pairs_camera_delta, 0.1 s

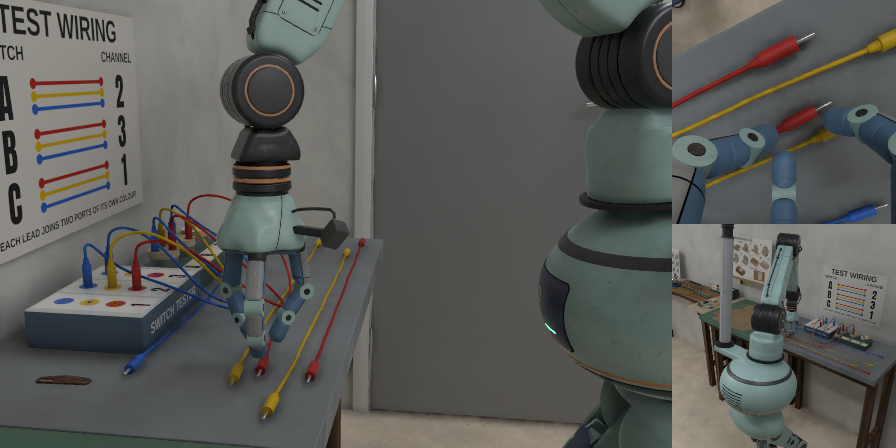R -77 114 735, -1 98 18, -89 8 -45, 28, tips 0 -14 146, 34 19 146, -12 7 147. Base. Camera 308, 0 -98 -22

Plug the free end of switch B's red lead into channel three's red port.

position x=+1 y=+14 z=+4 rotation rx=+0.0 ry=+0.5 rz=-0.2 grip=-1 thumb thumb_x=+0 thumb_y=+0 thumb_z=+0 index index_x=+0 index_y=+0 index_z=+0 middle middle_x=+0 middle_y=+0 middle_z=+0 | base forward=+0 left=+0 turn_left=+0.0
